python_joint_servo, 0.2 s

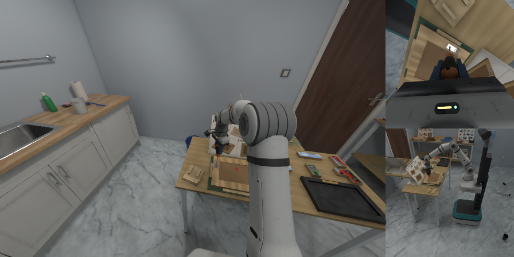R joints -12 31 92 -1 57 69, 617 113 983, 0 -1 -100, 84 54 -1, 32. Torso joints 480. Base. Camera 10 166 1531, 82 15 -55, 18 -98 0
arm.servo_j([-0.204, 0.536, 1.606, -0.013, 1.001, 1.209])
arm.gripper.move(0.032)
torso.move(0.480)
base.move(0.000, 0.000, 0.000)

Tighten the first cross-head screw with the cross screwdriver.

arm.servo_j([-0.204, 0.540, 1.609, -0.013, 0.995, 1.210])
arm.gripper.move(0.001)
